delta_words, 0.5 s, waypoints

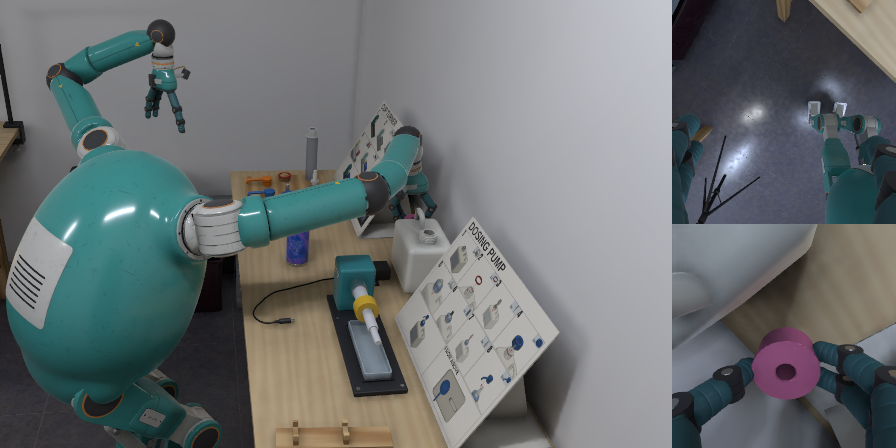R 257 846 1662, 18 98 6, -89 14 43, 41, tips 0 -29 144, 12 29 146, -12 29 146. L -430 665 1833, 0 100 0, 70 0 -71, 126, tips 0 75 145, 12 -74 147, -12 -74 147. Base. Camera 938, 3 46 89, 100 -6 0

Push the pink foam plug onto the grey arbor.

R left 71 up 131 near 48 tipaway 2 cw 25 tipleft 19 close 15t500526491i500478494m500479494 L right 0 tipaway 0 B500500500
